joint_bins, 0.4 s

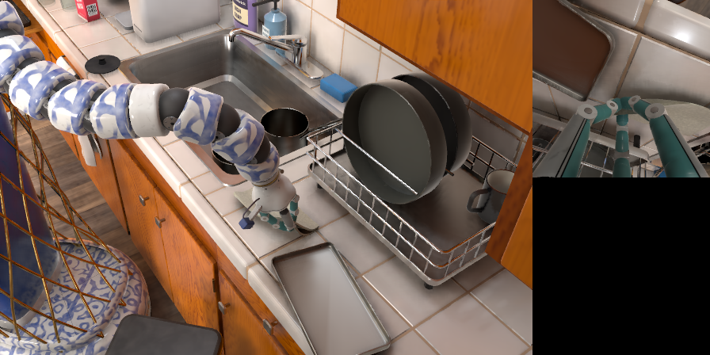R joints -22 9 23 16 47 -27 -121, 827 -226 48, 29 14 -95, -55 83 -4, 1, tips 0 -5 146, 7 1 146, -10 8 147. Torso joints 871. Camera 949 -1081 964, -14 73 -67, 98 19 0

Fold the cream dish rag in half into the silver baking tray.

132 125 129 132 130 132 134 41 128 128 128 128 128 128 128 128 128 128
